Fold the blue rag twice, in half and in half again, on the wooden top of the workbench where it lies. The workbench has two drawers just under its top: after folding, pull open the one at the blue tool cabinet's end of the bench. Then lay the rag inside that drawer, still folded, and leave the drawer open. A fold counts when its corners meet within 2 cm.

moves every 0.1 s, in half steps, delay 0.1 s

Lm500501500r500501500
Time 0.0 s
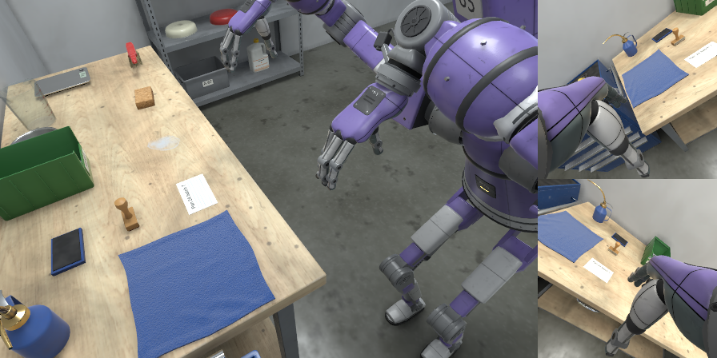C543 R483588449500600500412500453096t515488623i521606624m504606625r487607622e546590496 L527598361500600500588500547096t515512623i521394624m504394625r487393622e580566305

Rt500506501i500494501m500494500r500494500 L493506496t500494501i500506501m500506500r500506500
Rt500511501i500489501m500488500r500488500 L483514489t500489501i500511501m500512500r500512500
Rt500511501i500488501m500488500r500488500 L467530478t500488501i500512501m500512500r500512500
Rt500512500i500488500m500488500r500488500 L449544464500502500500t500487500i500512500m500512500r500512500
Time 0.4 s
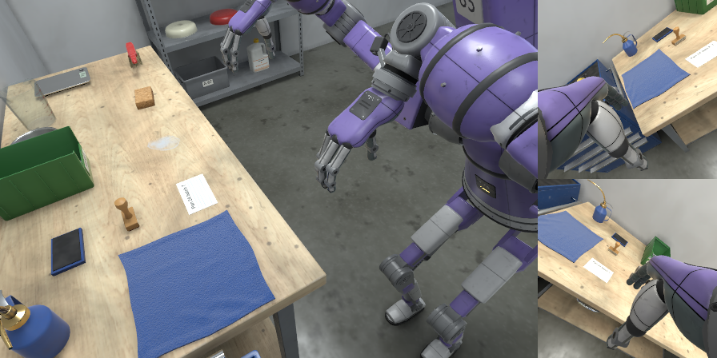C543 R483588449500600500412500453090t515494624i521598626m504600625r488600622e546590496 L526599360500600500588500547090t515506624i521402626m504400625r488400622e579567304

Rt500512500i500489500m500488500r500488500 L436556455t500488500i500511500m500512500r500512500
Rt500512500i500490500m500488500r500488500 L431560452499502502500t500488500i500510500m500512500r500512500
Rt500512500i500490500m500489500r500489500 L431562452499502502500t500489500i500510500m500511500r500511500e487540484
Rt500511499i500494499m500498499r500495500 L431562452499502502500t500489499i500505499m500502499r500505500e488540485
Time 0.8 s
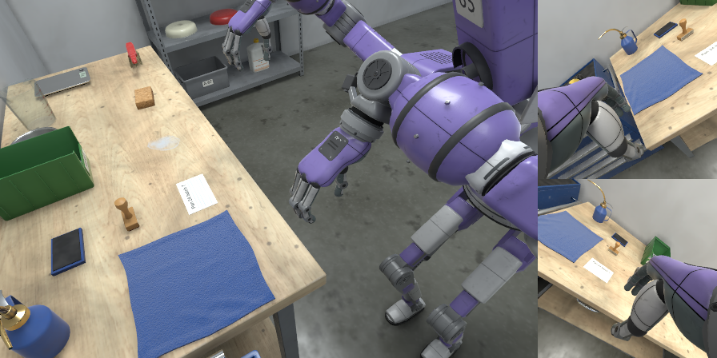C543 R483588449500600500412500453059t515509624i521584626m504584625r488584622e546590496 L513610351500600500589500546058t515490624i521416626m504417625r488416622e576576300

Rt500499500i500499500m500498500 L429562451501502503500t500501500i500501500m500502500e487542487
Rt500501500i500498500m500497500r500498500 L429562451501502503500t500501500i500501500r500501500
Rt501513498i500491499m500495499 L428562450499502502500t501486498i500510499m500506499
Rt500502500i500498500m500498500r500499500 L428562453499502502500t500498500i500503500m500502500
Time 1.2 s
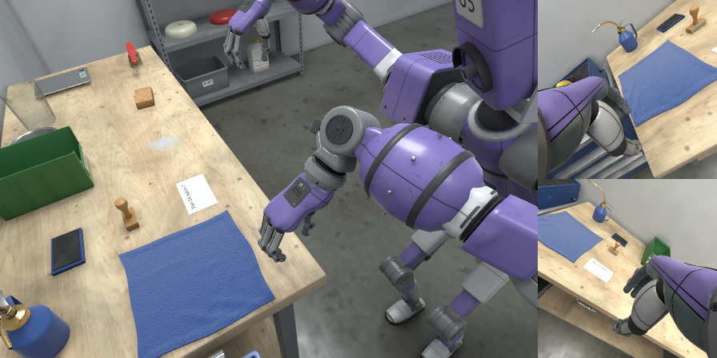C543 R483588449500600500412500453048t515515624i521578625m504578625r488578622e546590496 L499623341500600500589500545048t515485624i521421625m504421625r488422622e573585298

L430560454499502502500t500489498i500506499m500504499r500501500
L433558456t499507501i500496501m500499501e483534508
L445548464499502504500
L460534474
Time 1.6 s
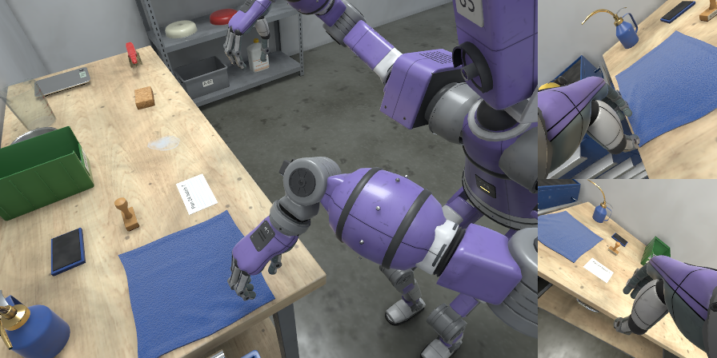C543 R483588449500600500412500453043t515518624i521576625m504576625r488577622e546590496 L482637330500600499590500544038t515478624i521426625m504425625r488423622e569593299

L478518486i500499500
hold
hold
L500500500500500500500
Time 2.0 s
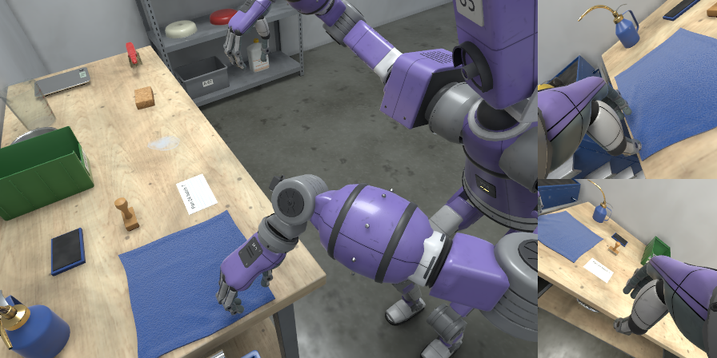C543 R483588449500600500412500453044t515518624i521576625m504576625r488577622e546590496 L478640327498600499590502543044t515483625i521424626m504424625r488423622e567597300

hold
hold
R499502502
R497506505498502499500
R492514509497506498500
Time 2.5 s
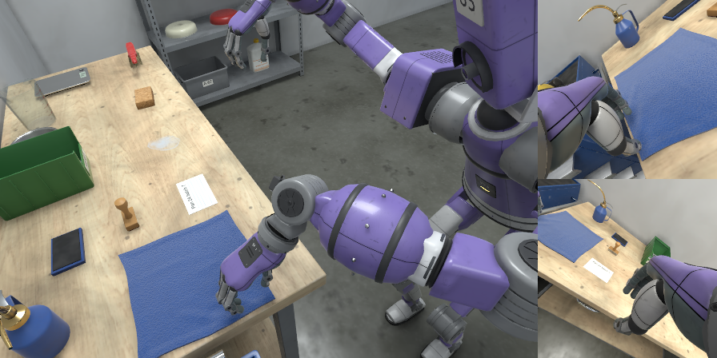C543 R483588449500600500412500453044t515518624i521576625m504576625r488577622e546590496 L478640327498600499590502543044t515483625i521424626m504424625r488423622e567597300

R484526513493508496500e501520506
R478536519492510494500e498530506
R472548520490514493500e496538507
R467560517488516492500e489550505
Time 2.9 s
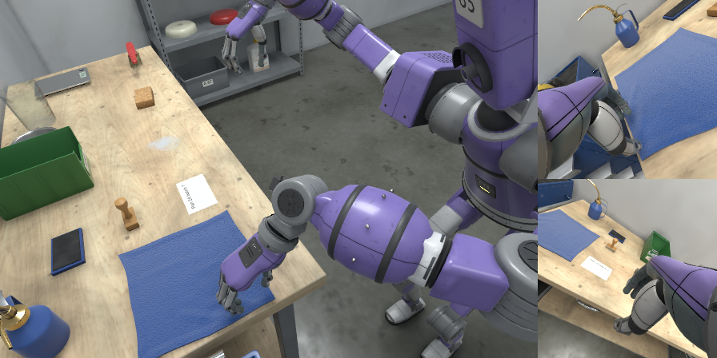C543 R480593452502600496410500457044t515518624i521576625m504576625r488577622e545594497 L478640327499600499590502543044t515483625i521424626m504424625r488423622e567597300

R463570509487516491500e483556501
R458578498486514488500
R455584485488512490500
R454586467491510489500e464564481
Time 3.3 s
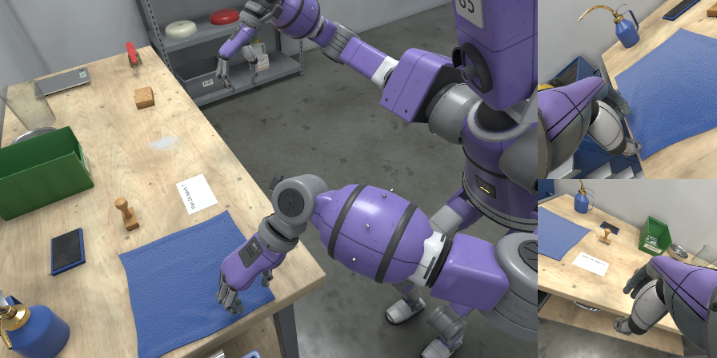C543 R473605454507599487406502467044t515518624i521576625m504576625r488577622e542605497 L478640327498600499590502543044t515483625i521424626m504424625r488423622e567597300

R453588447491508489500e452564468
R454578424494504491500e448554459
R459574410497500493500e447548450
R461562393499496497500e447532446 L500496500
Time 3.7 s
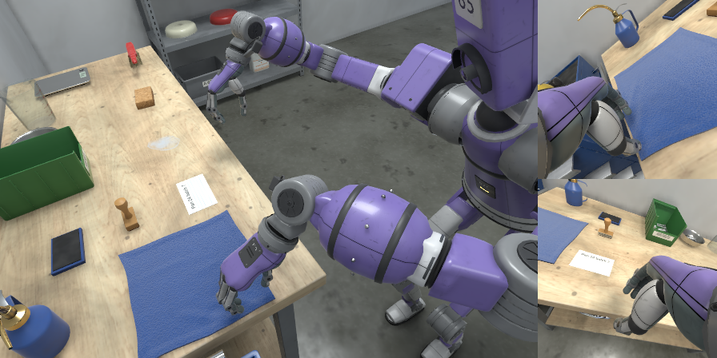C543 R463625443515596478404509473044t515518624i521576625m504576625r488577622e533617491 L478641327499600499590501543044t515483625i521424626m504424625r488423622e567597300

R467552383503494499500e448520441
R475538378505492503500e448512437
R480526374507490507500e450502434
R485514377511490509500e453492430
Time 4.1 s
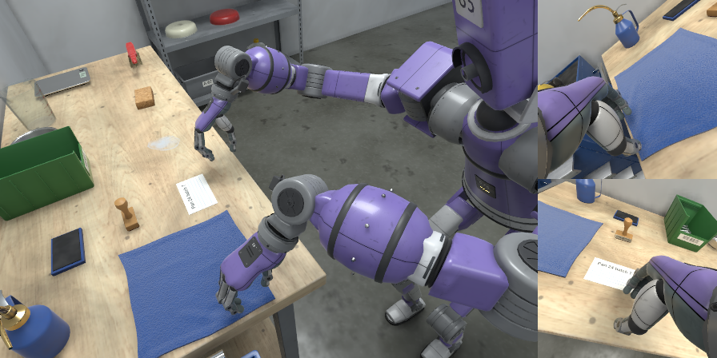C543 R457635422518596480405511470044t515518624i521576625m504576625r488577622e521623478 L478640327498600499590502543044t515483625i521424626m504424625r488423622e567597300

R492504389513490513500e459484435
R496498397512490515500e466478442
R499492411511492517500e474476449
R500490423511492517500e477474451
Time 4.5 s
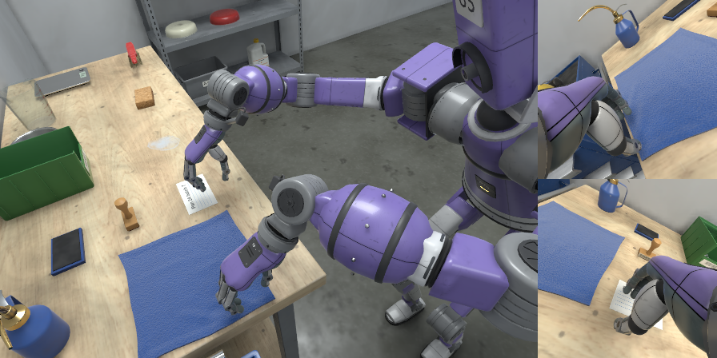C543 R453638395511599490408506462044t515518624i521576625m504576625r488577622e512620464 L478640327499600499590502543044t515483625i521424626m504424625r488423622e567597300

R501490436510494514500e483474460
R501490451507494512500e488480468
R500492467504496508500e493486478
R500494481504498505500e496490488
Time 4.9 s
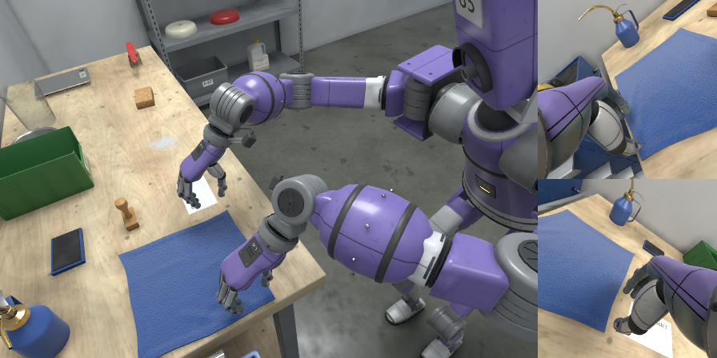C543 R453636381501600498409500458044t515518624i521576625m504576625r488577622e508615455 L478640327499600499590502543044t515483625i521424626m504424625r488423622e567597300

R501498491
hold
hold
hold
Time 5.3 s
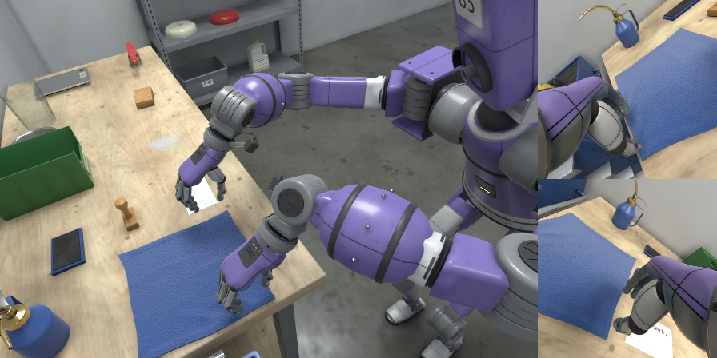C543 R453635379499600500410499457044t515518624i521576625m504576625r488577622e508613453 L478640327498600499590502543044t515483625i521424626m504424625r488423622e567597300

R500512500 L500506500
R502528501 L500514500
R502544501 L501524503
R502552501497500501500 L501530503500502500500
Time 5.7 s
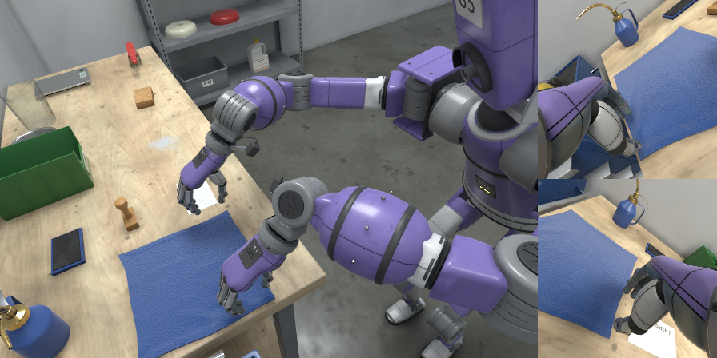C543 R453639379498600500410498457044t515518624i521576625m504576625r488577622e508615454 L478642327498600499590502543044t515483625i521424626m504424625r488423622e567598299

R502550501 L502532501
R501540503 L500530500
R500530500 L499526502
R500520500 L499520502
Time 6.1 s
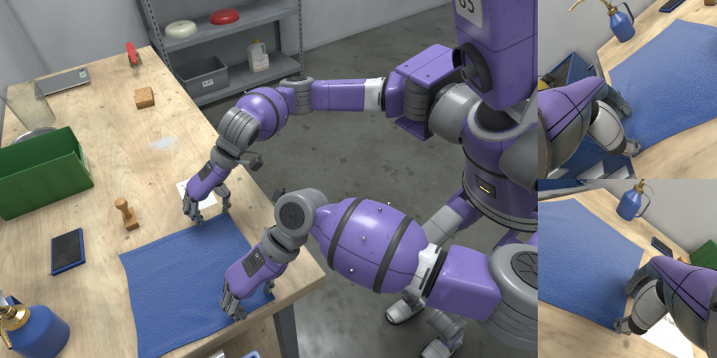C543 R454648379498600498410498457044t515518624i521576625m504576625r488577622e509619456 L479648328498600499591502542044t515483625i521424626m504424625r488423622e567601299

R500510500
hold
Lt501500500
L500508500
Rt500502500i500497500m500497500r500497500 Lt501497500i500504500m500503500r500503500
R497508498t500504500i500495500m500495500r500495500 L497508498t501495500i500506500m500505500r500505500
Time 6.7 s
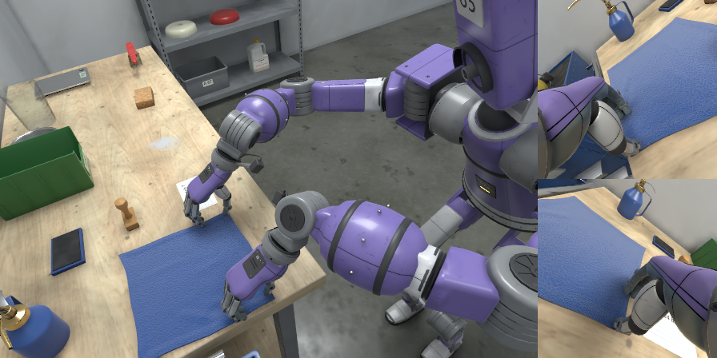C543 R454649379498600498410498457044t515518624i521576625m504576625r488577622e509620456 L479649328498600499591502542044t514483624i521424626m504424625r488423622e567602299

R495506497i500495500m500495500r500495500 L495506497m500505500r500505500
R491506496i500495500m500495500r500495500 L492506497t500495500i500506500m500505500r500505500
R491506496t501504500i500495500m500495500r500495500 L492506497t500496500i500506500m500505500r500505500
R491506496t501504500i500495500m500495500r500495500 L492506497t500496500i500506500m500505500r500505500
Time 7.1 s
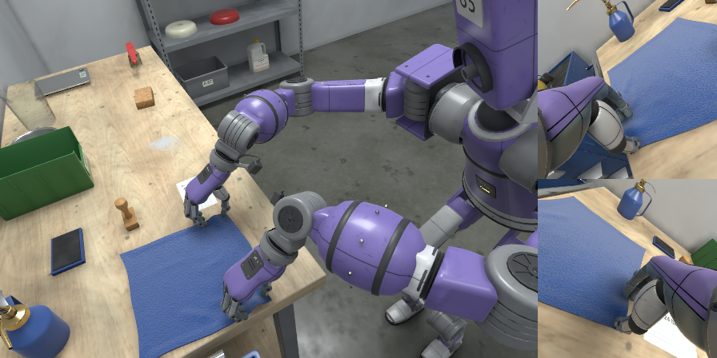C543 R453649379498600498410498457036t514519624i521570625m504570625r488570622e509620455 L478649327498600499591502542033t515479624i521431626m504430625r488430622e566602299

R492506497t501505500i500495500m500495500r500495500 L493506496t500495500i500507500m500505500r500505500
R492506497t500505500i500495500m500495500r500495500 L493506496t500495500i500507500m500505500r500505500e498496503
R491506496t500505500i500495500m500495500r500495500 L493506496t500495500i500507499m500505500r500505500
R491506496t500506500i500494500m500495500r500495500 L492506497t500494500i500508499m500505500r500505500
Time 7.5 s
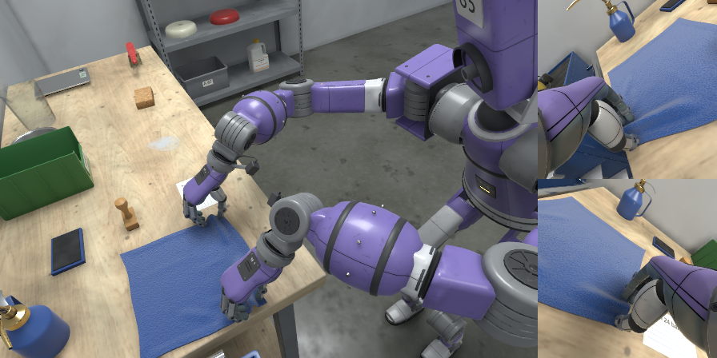C543 R451649378498600498410498457026t515522624i521564626m504563625r488564622e509620454 L476649327498600499591502542022t515474625i521438626m504437625r488437622e566602300

R491506496t500506500i500494500m500495500r500494500 L491506496t500494499m500505500r500505500
R492506497t500506500i500494500m500495500r500494500 L491506496t500494500i500505500m500504500r500505500
R492506497t500506500i500494500m500495500r500494500 L493506496t500495500i500505500m500504500r500505500
R492506497t500507500i500494500m500495500r500494500 L493506496t500495500i500504500m500504500r500505500
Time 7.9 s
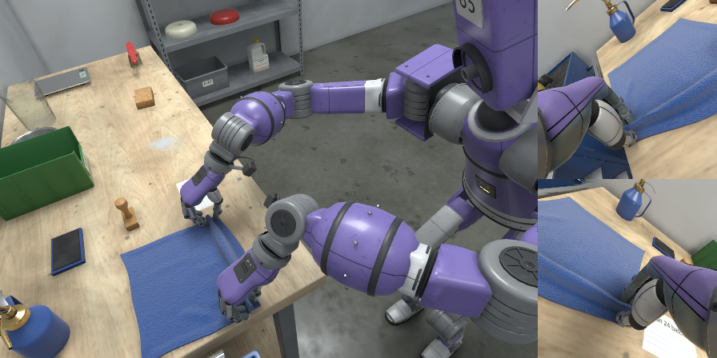C543 R450649377498600498410498457014t515528625i521556626m504557625r488556622e508620453 L475649326498600499591502542009t515469625i521446625m504443625r488443622e565602301

R491508496t500507500i500493500m500495500r500494500 L491506496t500494500i500505500m500504501r500506500
R491508496t500507500i500493499m500495500r500494500 L491506496t500493499i500505499m500504500r500506500
R491508496m500495499r500495499 L493506496t500497499m500505500r500506500
Ri500497499m500499499 L495508497m500505500
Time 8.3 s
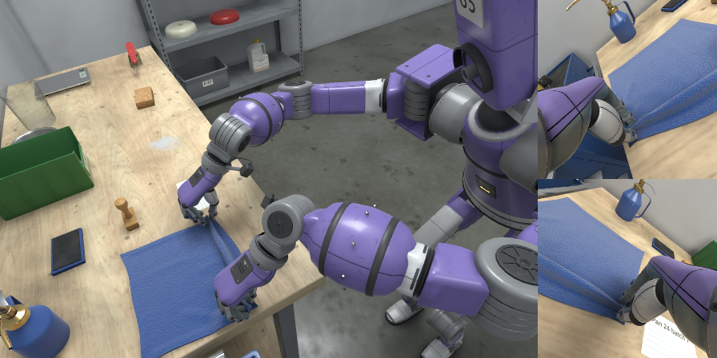C543 R449649377498600498410498457005t515531626i521551626m504552626r487550622e508620452 L474649326498600499591502542004t515467625i521449626m504448625r488449622e564602302

Rt502522493i499489496m500495498 Lm500505500
Rt504536484i497480491m501491495 Lt502479494i499509497m500503498
R498506499t506545475i496474486m501488493 L498506499t504464485i498517492m501506495
R498494499i496474486m501489494 L498494499t506454476i497524487m501510493
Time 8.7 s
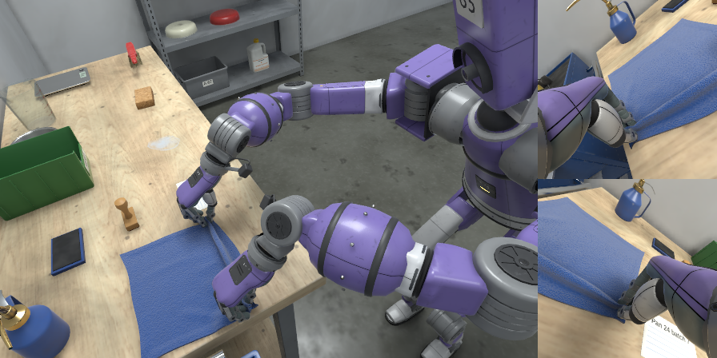C543 R448649377498600498410498457000t515535625i522549625m505548625r487547621e508620451 L473649325498600499591502542001t515467625i521451625m504451625r488453622e564602302

R498482499m500489494e498484499 L498482499
R500472500i496474486 L500474500
R501470503 L502470501t506457476m500512493
R500482500 L500480500i497525486
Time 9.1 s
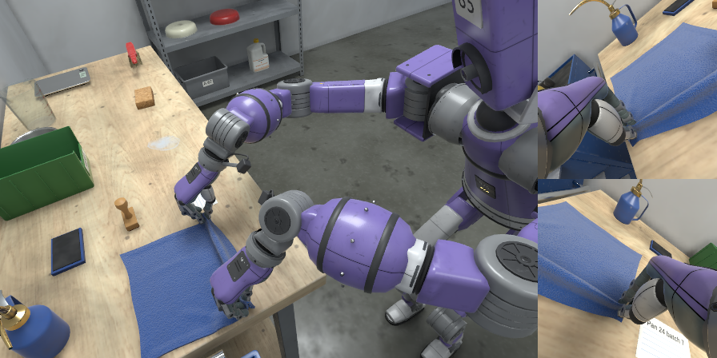C543 R448645377498600498410498457000t515536625i521550625m504548624r487547621e507618451 L473645325498600499591502542000t515465625i521450625m505450625r488453622e564601302

Rt506543476 Lt506457476
hold
Rm501489494 Li497526486
hold
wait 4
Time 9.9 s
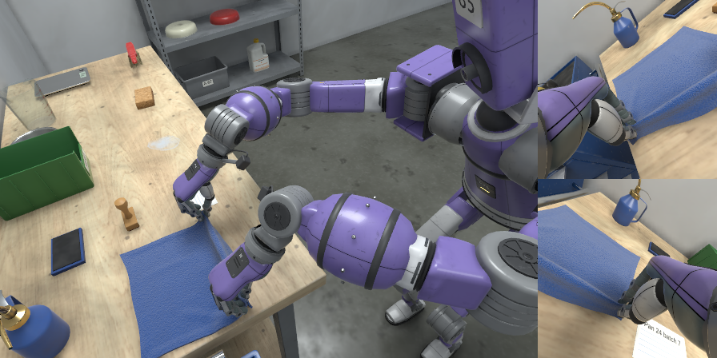C543 R448644376498600498410498457000t515536625i522550625m505548625r487547621e507617451 L473644325498600499591502542000t514464625i521450626m503451625r488453622e564600303

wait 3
R513500509 L514500507
R529498517 L529500517
R548498529 L547498526e518488476
R558498536 L560496532e525484473
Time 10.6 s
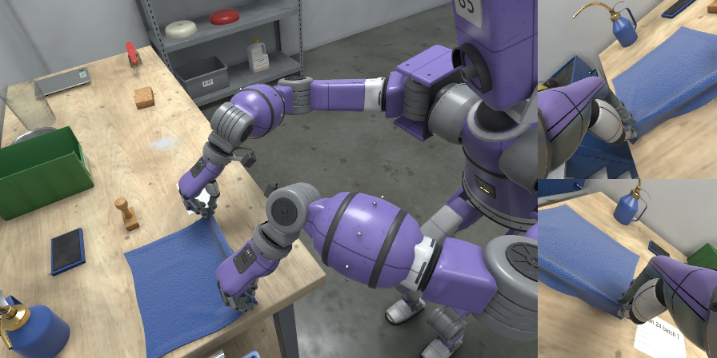C543 R452643379498600498410497457000t515536625i522550625m505548625r487547621e508617453 L477644328498600499591502542000t514464625i521450626m503451625r488453622e566599301

R564498537 L562496536e523484477
R566500539 L566500539
R566498539 L566498539
R566500539 L567498537
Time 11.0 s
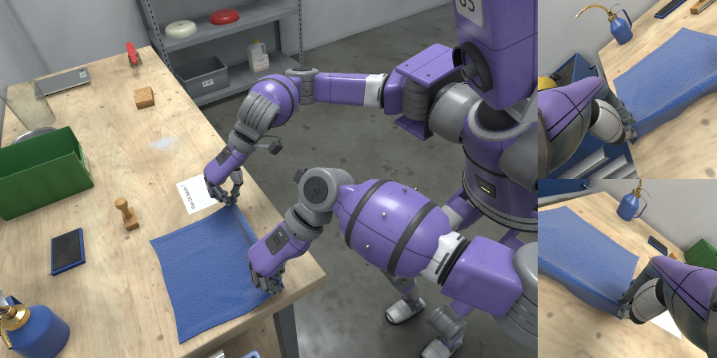C543 R465643387497600498409497458000t515536625i522550625m505548625r487547621e513617465 L490643335498600499591502542000t514464625i521450626m503451625r488453622e570596296

R566498539 L564496537
R564498537 L564498537e511482495
R566498539 L566498539e508480498
R564498537 L563498535
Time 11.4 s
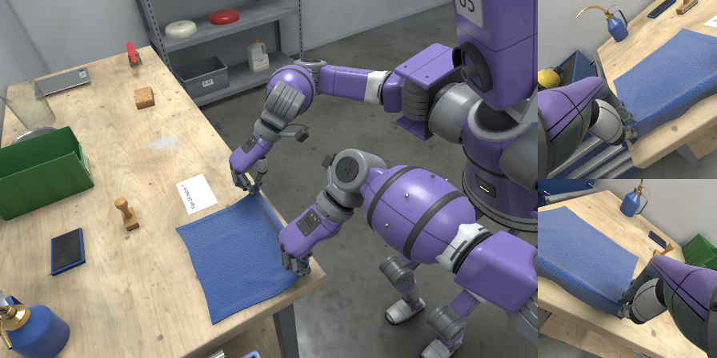C543 R479643395498600498410497457000t515536625i522550625m505548625r487547621e519616476 L504643343498600499591502542000t514464625i521450626m503451625r488453622e573594293

R549498530 L551498529
R536500521 L536500521
R518500512501498498500 L518500512
hold
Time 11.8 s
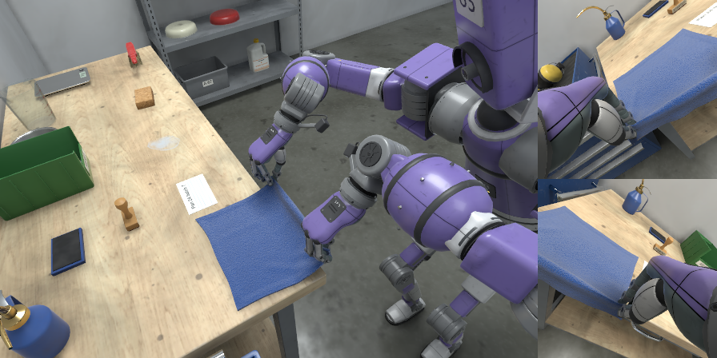C543 R488642400498600498410497457000t515536625i522550626m505548625r487547621e525614484 L514642349498600499591502542000t515464625i521450626m503451625r488453622e574593293

hold
hold
hold
hold
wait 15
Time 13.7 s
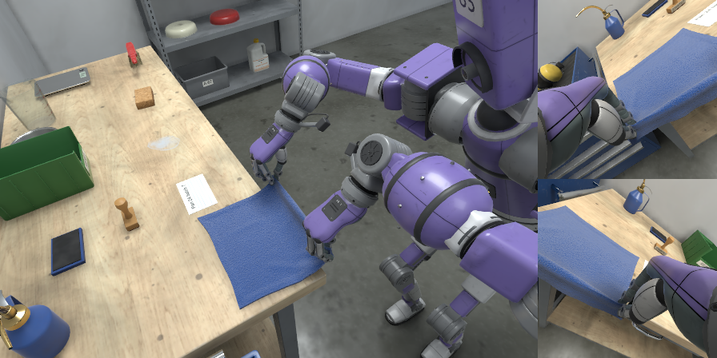C543 R489642401498600499410498457000t515536625i522550626m505548625r487547621e526614484 L514642349498600499591502542000t515464625i521450626m503451625r488453622e574592293

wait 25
R498498499 L498498499
R491494496 L491494496
R478486490 L479488491
R460476481 L462478485500498500500
R443470474e467494459 L448470477
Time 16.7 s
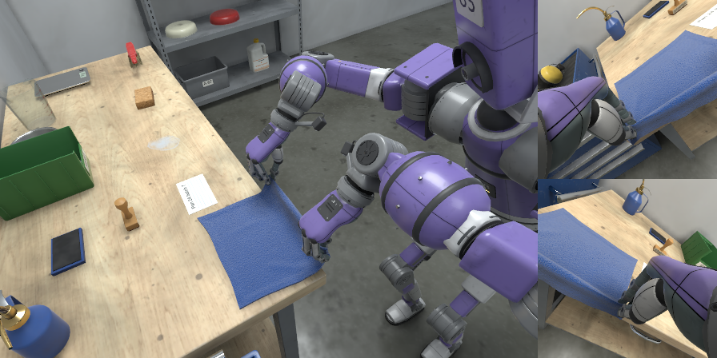C543 R486640399498600499410498457000t515536625i522550626m505548625r487547621e524614482 L511640348499600499591502542000t515464625i521450626m503451625r488453622e574592293

R434476469501498498500 L439474472501498498500
R433486468 L436486470
R437506468500498500500 L437506468500498500500e487506513
R443522470500498500500 L441522470
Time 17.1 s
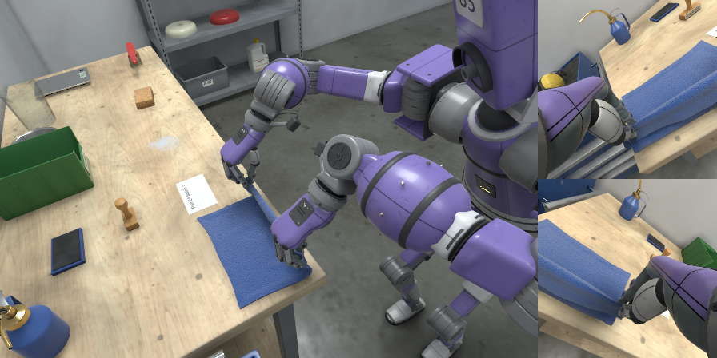C543 R472636393500600499410499456000t515536625i522550626m505548625r487547621e517614473 L498636342500600500590500544000t515464625i521450626m503451625r488453622e572592296

R448532473 L448532473500498500500
R453534476 L455534477
R461530479 L461530479
R469524485 L468526483
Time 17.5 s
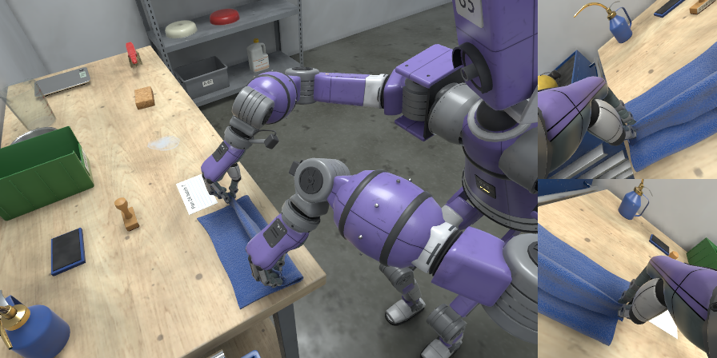C543 R462643387500600499411500455000t515536625i522550626m505548625r487547621e513617465 L487642336500600500589500545000t515464625i521450626m503451625r488453622e568596298

R481516490 L481516490
R489510495t506542478i496474486 L489510495t506458478m502511494
R497502498497498508500t504532485i497483491m500496496r500505501 L498502499496500507500t504468485i498516492m501505496r499495500
R503498502494498513500t501510496i499502499m499509500r500512501 L505498503494500513500t502490496i500497500m501493500r499487500
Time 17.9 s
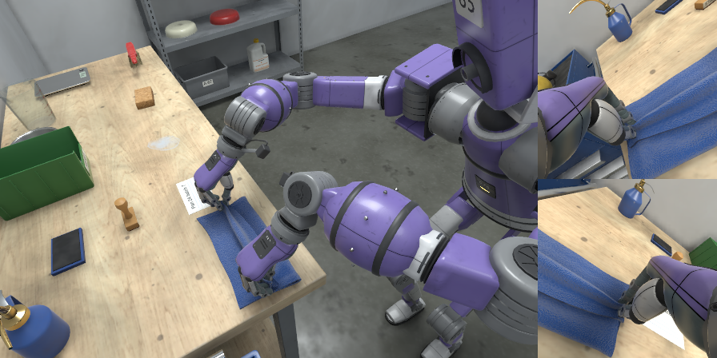C543 R458646385500600499411499455000t515536625i522550626m505548625r487547621e511619462 L483646334500600500589500545000t515464625i521450626m502451625r488453622e567599300

R510496507491500518500t500493500i499514501m499516501r500516501 L510494507492500519500t500507500i499491499m502486501r499483500e510492488
R513496506488500521500t499489500i499515500m500516501r500511500e519500537 L510496507490500522500t500511500i499485499m501485500r501489500e512490486
R513494506486500524500t500487501i499514499m500512501r500509499 L513496506486500524500t500513501i499485499m501488500r501492500
R514494507488500526500t500494500i499506499m500504500 L513496506486500524500t500506500i500491500m500495500
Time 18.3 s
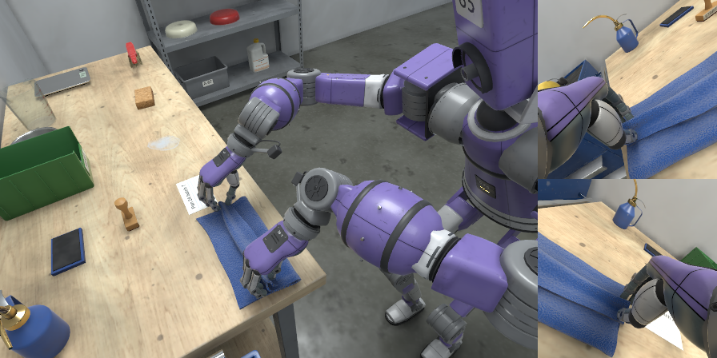C543 R459645386486599492412484455020t515529624i521564626m504565625r487563622e514619468 L485645335486599493588516544019t515471624i521437625m504435625r487437622e569598297

R514496507487500527500t500499500i499500500r500503500 L513496509487500527500t500501500i500499500m500500501
R516496505485500526500t500501500i500498500 L514494507487500527500t500499500
R514492504489500517500t500501500m500499500 L513492506492500516500t500499500m500501500
R509490504 L509492504t500499500
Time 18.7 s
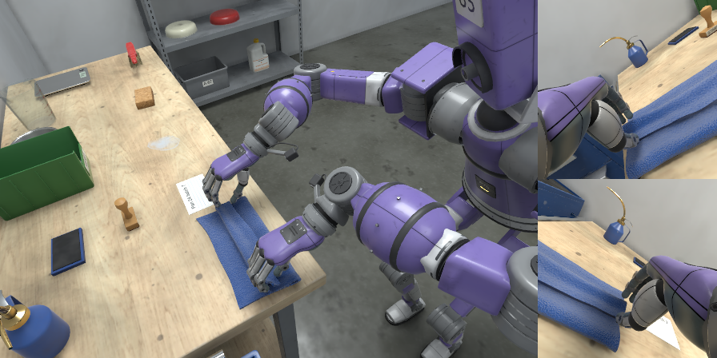C543 R461643387468593483417463458026t515526624i521567625m504567625r487567622e520621476 L487643336467593484583537542025t515474624i521433625m504433626r488433622e570598295

R510494507 L510494507
R516498508 L516498508500500500500
R513500506 L513498506
L505500503
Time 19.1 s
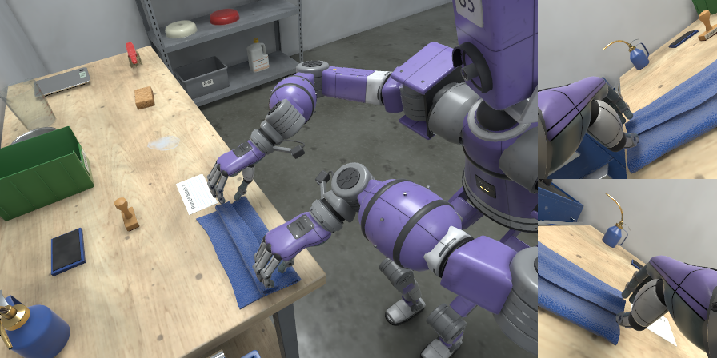C543 R464642388466592482418462458025t515527624i521566625m504566625r487567622e522620479 L489642338467593483583537542024t515473624i521433625m504434625r488433622e571598295

hold
hold
R499510494 L494512501e494502506
R498520489 L488522504e489506509
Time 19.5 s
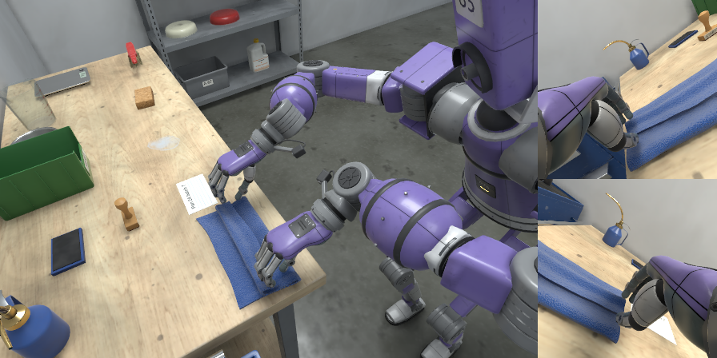C543 R464642388467593482417462458025t515527624i521566625m504566625r487567622e522620479 L490642338467593483583537542024t515473624i521433625m504434625r488433622e571598295

R493520488 L484520502
R489512491 L488510497
R488502492 L488502492
R487500494 L487500491
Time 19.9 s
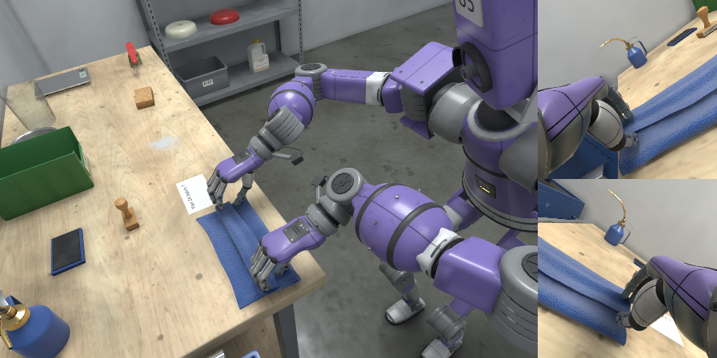C543 R463646386467593482417462458025t515527624i521566625m504566625r487567622e521622477 L487646338467593483583537542024t515473624i521433625m504434625r488433622e569599296

R483496493 L482496491
R479490491t500498500i500502500m500502500r500502500 L482490491t500502500i500498500m500498500r500498500
R478484493 L482484488
R477482495t500498500i500503500m500503500r500503500 L483480486t500503500i500497500m500497500r500497500
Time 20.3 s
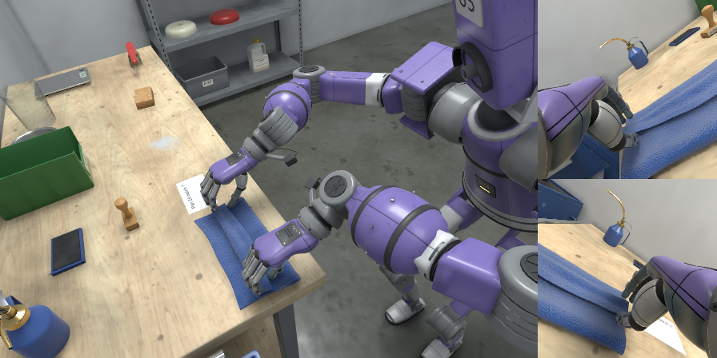C543 R459644384467593482417462458027t515526624i521567625m504567625r487568622e519622475 L484644336467593483583537542026t515474624i521432625m504432625r488432622e569599296

R477480492t500497500i500503500m500503500r500503500 L478478486t500503500m500497500r500497500
R475478491 L477480485t500503500i500497500m500497500r500497500
R467482485t500496500i500504500m500504500r500504500 L469484482t500504500i500496500m500496500r500496500e498488506
R457488481t500498500i500502500m500502500r500502500 L461488476
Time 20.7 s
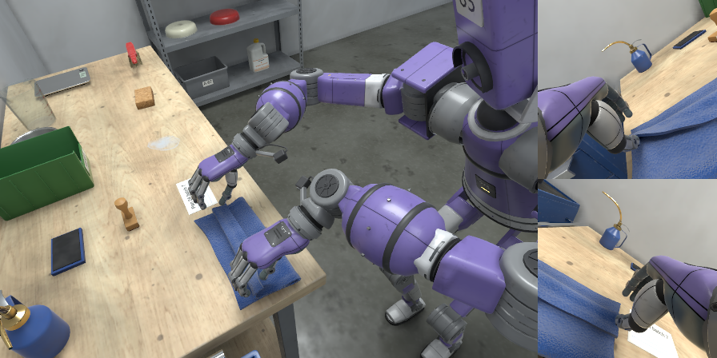C543 R454640383467593482417462458033t515523624i521571625m504571625r487571622e517621471 L479640333467593483583537542033t515477624i521429625m504429625r488428622e569598297

R454498479t500496500i500504500m500504500r500504500 L457498474t500504500i500497500m500497500r500496500
R456504480t500499500i500501500m500501500r500501500 L459504475t500501500i500500501m500499500r500500499
R471494486 L474494485m500501500r500501500
R488478492i500499500r500499500e492486490 L492478494i500501500m500501500r500501500
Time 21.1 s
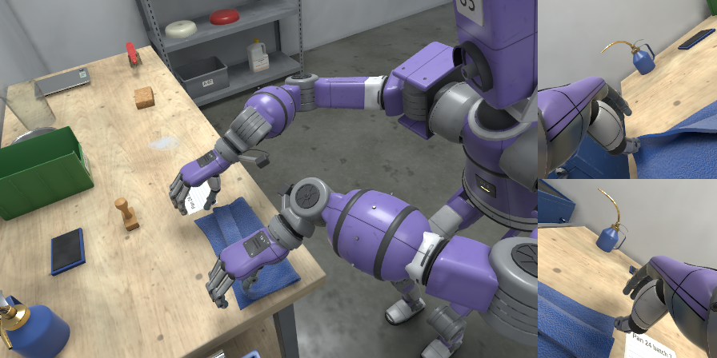C543 R445640378467593482417463458039t515520624i521574625m504574625r487575622e513622464 L470640328467593483583537542040t515481624i521426626m504426625r488426621e567598299

R502462494502496501500 L509460497500502500500e512476493
R506456492504490501500 L526450493501504496500e524468482
R514466478507480500500 L553450489503510492500e540466464
R524482471510472499500 L578460487503514488500e557468449
